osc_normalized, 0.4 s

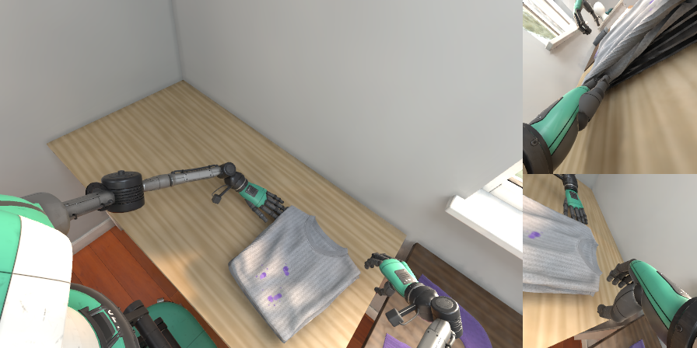R 642 -328 137, 9 13 -99, 54 83 16, 50, tips 15 14 124, 21 79 125, 4 79 125, -12 80 122, -27 82 109. L 613 92 -4, 17 -22 -96, -27 93 -26, 30, tips 55 -104 75, 26 -144 97, 3 -153 103, -18 -145 98, -40 -123 85. Base. Camera 198 -185 887, 49 36 -79, 69 -71 11

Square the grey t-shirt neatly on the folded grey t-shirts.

[0.000, 0.000, 0.000, 0.000, 0.000, 0.000, -0.05, 0.000, 0.000, 0.000, 0.000, 0.000, 0.000, 0.000, 0.000, 0.000, 0.000, 0.000, 0.000, 0.000, 0.000, 0.000, 0.001, -0.035, 0.002, 0.000, 0.000, 0.000, 0.38, 0.000, 0.000, 0.000, 0.000, 0.000, 0.000, 0.006, -0.003, -0.002, 0.000, 0.000, 0.000, 0.000, 0.000, 0.000, 0.000, 0.000, 0.000]
